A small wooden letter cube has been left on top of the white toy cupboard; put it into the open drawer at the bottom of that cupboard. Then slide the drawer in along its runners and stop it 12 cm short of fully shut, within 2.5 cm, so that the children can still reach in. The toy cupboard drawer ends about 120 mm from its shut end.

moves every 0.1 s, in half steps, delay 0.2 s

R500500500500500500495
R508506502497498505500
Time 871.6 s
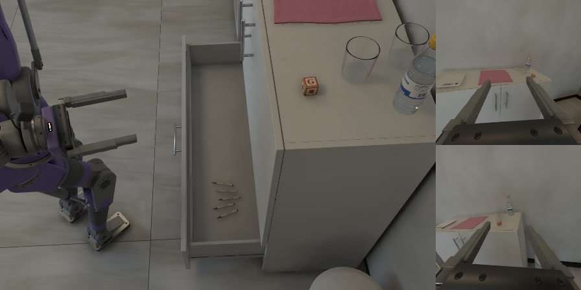C556 R456655372596507529526527407080e379599436 L434646538596507472474484405080e323596479

R522516504496494513491
R537526507494490521500
R546534507491488527495
R551536510489488530500
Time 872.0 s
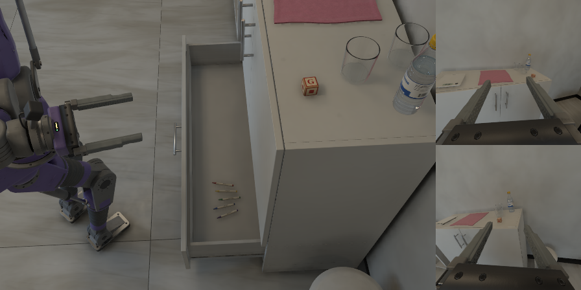C556 R460658373593517532527527408071e378599435 L434646538596507472474484405080e323596479

R554536513489488532496
R556536519489488532500
R557534524487490531500
R561532530485492530500
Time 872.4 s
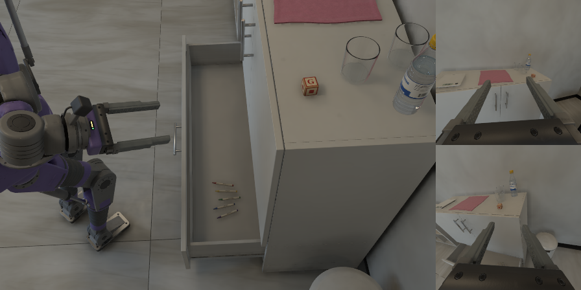C556 R472666376583541539530526408062e375597431 L434646538596507472474484405080e323596479

R566530537484494532500
R572528544483496530500
R577526551483496525500
R576524558485498522500
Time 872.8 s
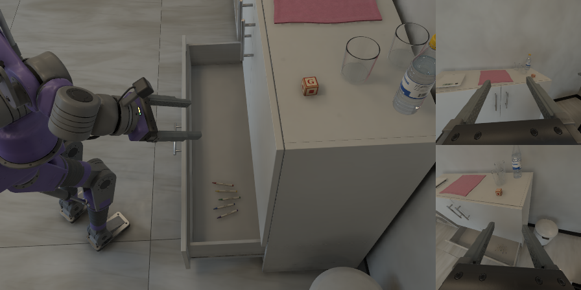C556 R487673384568563537530522407062e374596425 L434646538596507472474484405080e323596479

R577520560487500518500
R576518562488500512500
R577516565488502507500
R576514567489502504500
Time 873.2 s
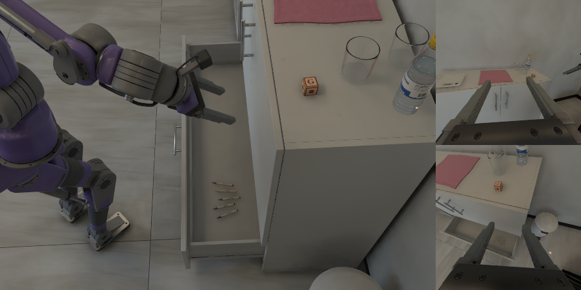C556 R504678398558576530528515405062e380595418 L434646538596507472474484405080e323596479

R576514567490502502500
R577516565490504502500
R578518563491504500500
R576522562492502498500
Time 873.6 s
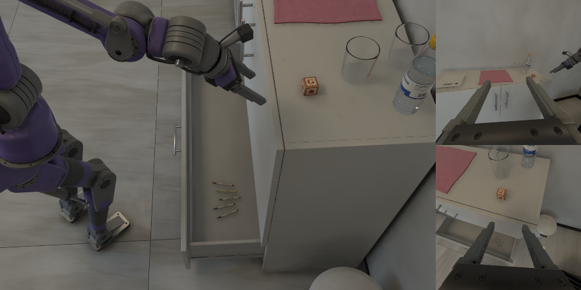C556 R521681412556580522526508404062e391596415 L434646538596507472474484405080e323596479

R575524560493504496500
R566528548493504496500
R552532535494504499500
R533524519
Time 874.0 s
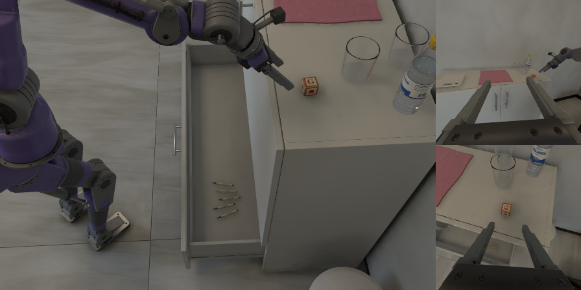C556 R537687425558580515524502403062e405599416 L434646538596507472474484405080e323596479

R514510507
hold
hold
R502504501
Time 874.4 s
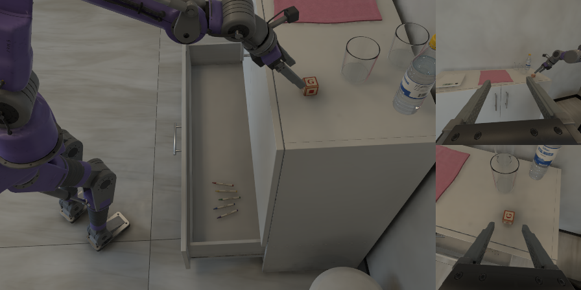C556 R542690428558580514523500403062e410601417 L434646538596507472474484405080e323596479

R517524502499500497500
R533544505499502497500
R537550507
R534546508500500500486
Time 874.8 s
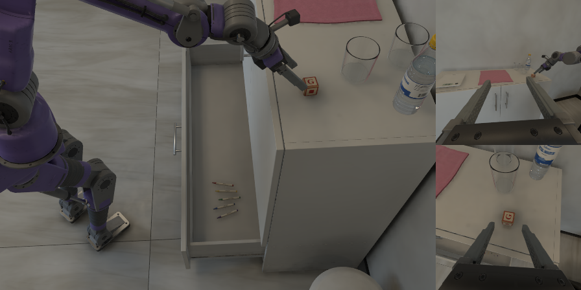C556 R545695428559579513522500402062e415603417 L434646538596507472474484405080e323596479

R526536506
R518526504
R508514502
hold
